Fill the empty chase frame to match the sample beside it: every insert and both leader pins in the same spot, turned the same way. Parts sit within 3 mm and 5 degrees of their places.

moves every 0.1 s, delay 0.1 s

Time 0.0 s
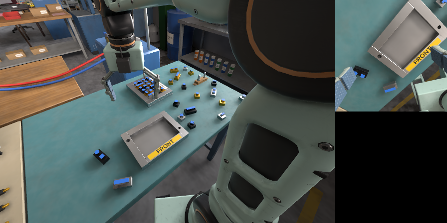C546 R474578343499600501600501508138e527502273

hold
R503499507499497500500
R507499517498493499500
R513499530497488499500
R517498542495482499500
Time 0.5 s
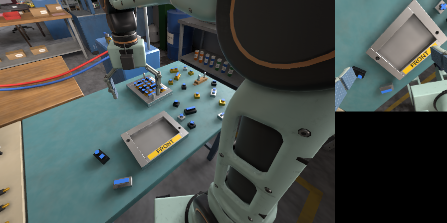C546 R476578348500600499599500516138e526503276

R521498549494479498500
R522500553494478498500
R523501554495477497500
R523503555495477497500
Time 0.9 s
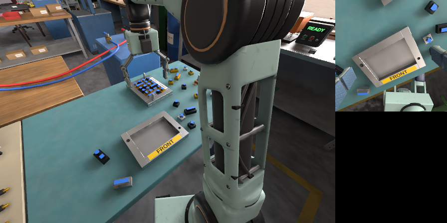C546 R485577370504599491589501546138e521509295

R522506552496478497500
R521509550496479496500
R517511541497483496500
R512514529499488497500
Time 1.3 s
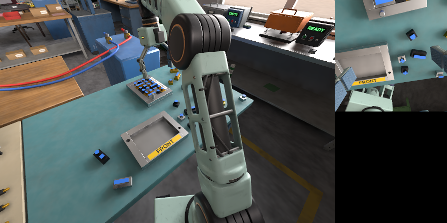C546 R494580392513598486570501572138e517524318

R507510516500493498500
hold
hold
hold
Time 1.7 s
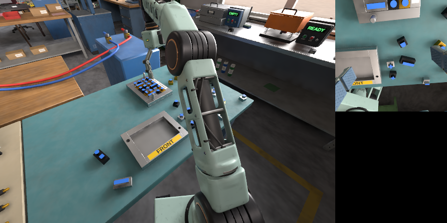C546 R497583398516598486563501578138e515532326

R501501499501500500460
R507505493501502501460
R515508483502505502460
R524513472503507503460
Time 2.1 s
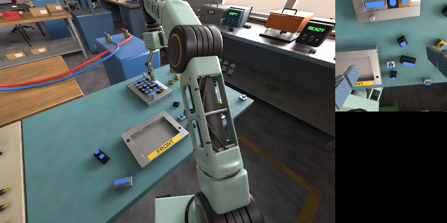C546 R499585395515598487565500576122e517529324

R529518464504509504460
R533523460504511504460
R535526457504512504460
R534528457504512504462
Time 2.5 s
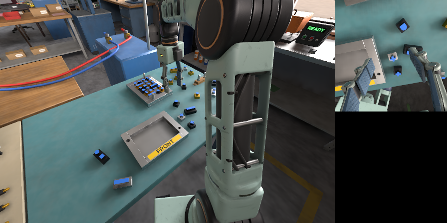C546 R512593380508599492575499566064e527513305

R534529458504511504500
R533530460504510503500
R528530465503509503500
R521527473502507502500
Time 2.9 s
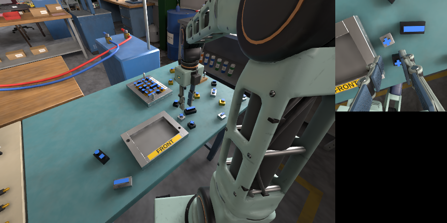C546 R526606363502600498585499553033e533504285

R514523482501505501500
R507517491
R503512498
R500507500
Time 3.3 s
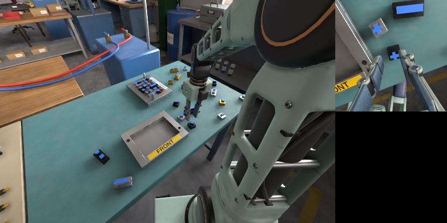C546 R531615356500600500588500547033e535503280

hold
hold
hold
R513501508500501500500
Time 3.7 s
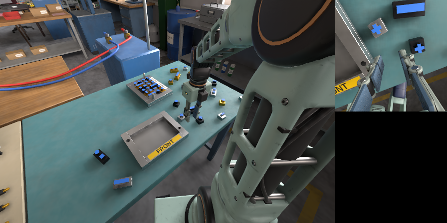C546 R531617356500600500588500548033e535503281

R526502515
R531503518500502500500
R529504517
R517508508
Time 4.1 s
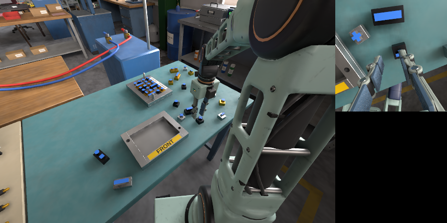C546 R542617363500600500589500545033e536504286

R507512501
R502513497
R501513497
R500508499
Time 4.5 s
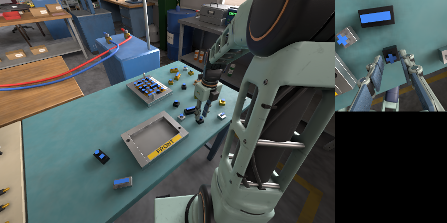C546 R545622363500600500589500546033e538506290

hold
hold
R500500500500500500476
hold
hold
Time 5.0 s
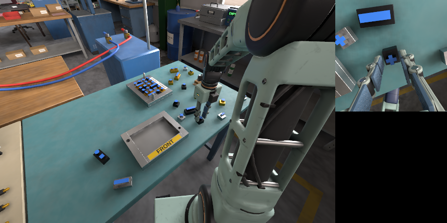C546 R545624363500600500589500545032e538506290

hold
hold
hold
R500497500
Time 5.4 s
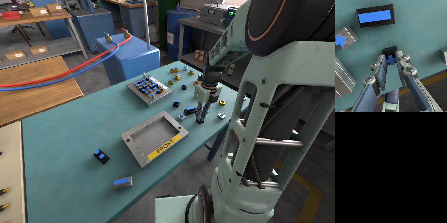C546 R545624363500600500589500545019e538506290

R500481500
R500467500
R500474500
R500491500
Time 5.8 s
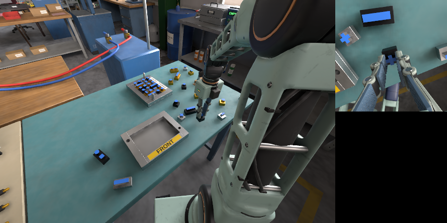C546 R545616363500600500589500545019e537505287

hold
hold
R487494497500498500500
R472489494500496500500
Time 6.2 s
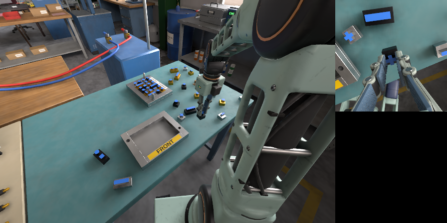C546 R545614363500600500589500545019e537504286

R459487491501495500500
R453486490500494500500
R450487489499493500500
R448489489500493500500
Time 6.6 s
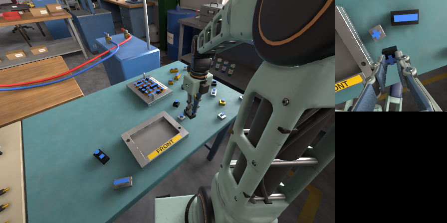C546 R529609360501600500586499552019e534503280

R451494489500493501500
R456498490500494501500
R466503494500495501500
R476508496500496501500
